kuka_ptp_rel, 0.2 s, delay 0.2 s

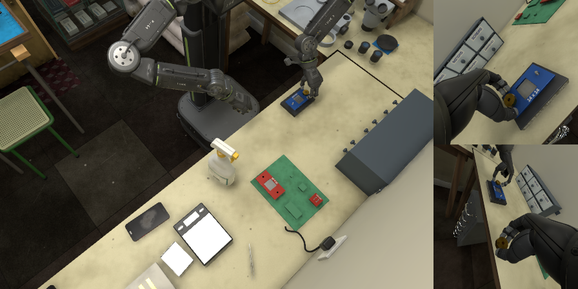R joints 37 80 -68 129 56 -36 11, 378 -231 909, 0 0 -100, 71 71 0, 18, tips 13 23 104, 20 54 105, 5 53 105, -9 36 47, -18 35 43. L joints 90 23 -129 109 29 -55 107, 482 49 869, 0 0 -100, -98 21 0, 36, tips 13 -15 104, 20 -64 105, 5 -64 105, -9 -34 55, -18 -33 50. Torso joints 786. Base. Camera 783 -713 1903, -32 29 -90, 67 75 0

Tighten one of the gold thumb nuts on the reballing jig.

R: PTP_REL {A1 -0.21, A2 -0.18, A3 -0.14, A4 -0.25, A5 -0.34, A6 0.23, A7 0.06}
R: GRIP(2.9)
L: PTP_REL {A1 0.21, A2 -3.67, A3 -0.33, A4 -2.78, A5 5.55, A6 -4.85, A7 8.24}
L: GRIP(36.5)
SET_torso({t1 2.2})
